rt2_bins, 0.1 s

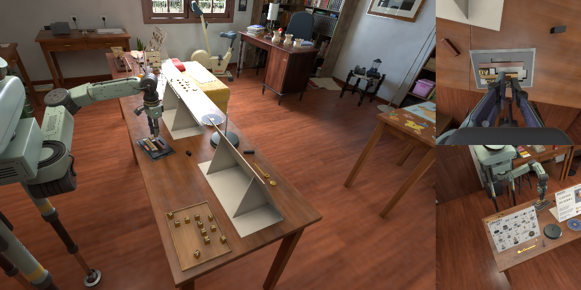R 609 274 111, 0 -1 -100, 20 -98 1, 10. Base. Camera 457 -680 746, 37 71 -60, 90 -42 6

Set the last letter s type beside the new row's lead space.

0 127 135 125 128 129 131 239 128 128 128
